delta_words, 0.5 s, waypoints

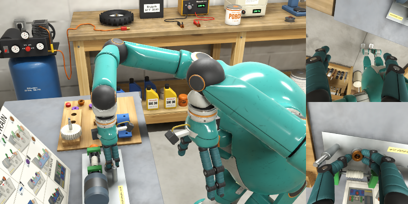R -143 701 812, 0 100 0, 37 0 -93, 23, tips 0 -21 145, 12 19 147, -12 19 147. L 98 514 565, 0 100 0, -41 0 91, 126, tips 0 75 145, 12 -74 147, -12 -74 147. Base. Camera 742, 0 51 86, 100 1 0

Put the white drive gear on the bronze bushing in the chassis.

R left 1 up 14 away 1 open 4t500499500i500503500m500503500
